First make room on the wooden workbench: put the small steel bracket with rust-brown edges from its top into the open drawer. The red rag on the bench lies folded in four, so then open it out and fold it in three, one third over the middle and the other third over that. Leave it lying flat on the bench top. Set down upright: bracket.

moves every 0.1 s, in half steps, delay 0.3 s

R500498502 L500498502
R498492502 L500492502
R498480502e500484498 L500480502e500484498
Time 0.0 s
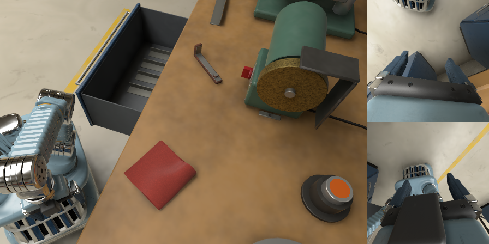C558 R341690256500600500411500455094e294672305 L432691301500600500589500545094e418671369

R500464500e500466500 L498466500e500466500
R500450500e502454500 L498452500e500454498
R500442502e508454500 L500442502e500456492
R498444502e508454502 L500442502e500456492
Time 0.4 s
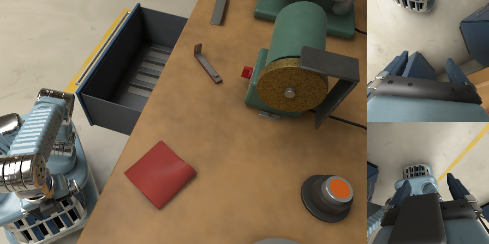C558 R341688256500600500410500455094e294672305 L432688301500600500589500545094e418671368

R500448502e504454502 L498448502e500456496
R500452502e500454498 L498452502e500454500
R498452502e500456498 L500452502e500454500
R498454500e500456500 L500452502e500456498
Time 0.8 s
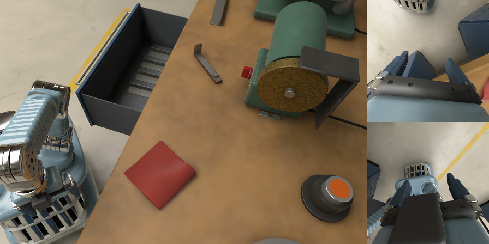C558 R341677256500600500411500455094e295662305 L432677301500600500589500545094e418661368

R500456502e496458494 L500456500e500456500
R500466502e490458499 L498466500e502456508
R498482502e492474500 Le502472508
hold
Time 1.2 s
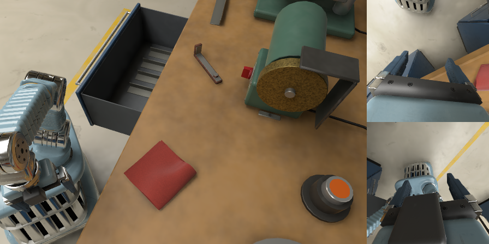C558 R341668255500600500411500455094e295652305 L432668301500600500589500545094e418652368

L500498502
hold
hold
hold
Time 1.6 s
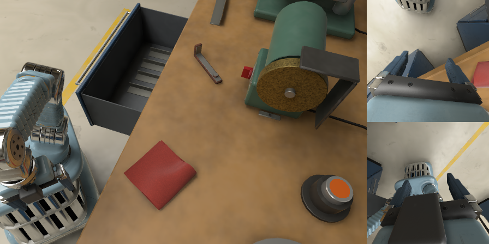C558 R341665256500600500410500455094e293647305 L432665301500600500589500545094e418646369

L500496500
L508498498498498496500
L525498490492496492500
L547496481487492485500
L571494474481488477500
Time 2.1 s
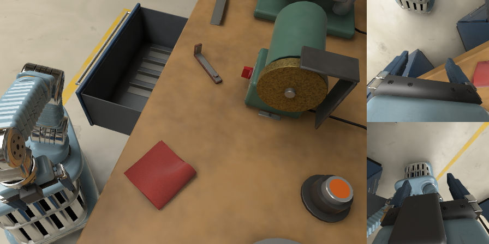C558 R341665256500600500411500455094e293647305 L432665301500600500589500545094e418646369

L594490470476486469500e498500504
L621480473474484462500e496498506
L643464477473484452500e498498508
L664448488472486442500e503498512
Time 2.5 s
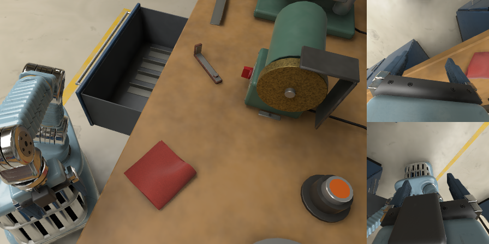C558 R341665256500600500410500455094e293647305 L443665296513599490586494551094e419646369

L681428503474488433500e503500516
L686406521477490425500e503500516
L685382539485492417500e503500518
L674364556495496410500e503500520
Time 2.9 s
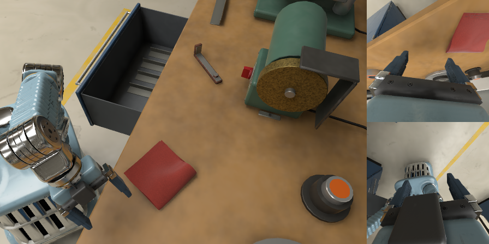C558 R341665256500600500410500455094e293647305 L474658292547585476575476562094e419646370

L654348569504498408500e505498522
L627342577514502407500e505498524
L599342576527506408500e506500526
L572354572539508410500e505502524
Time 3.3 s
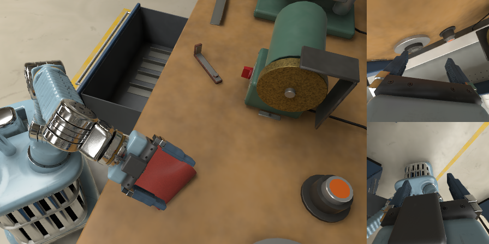C558 R341665256500600500411500455094e293647305 L511634300586543473549445568094e419646373

L548374559549508417500e505502522
L527400546556510425500e505500522
L514428537562512434500e505500522
L508460526567512446500e505502518
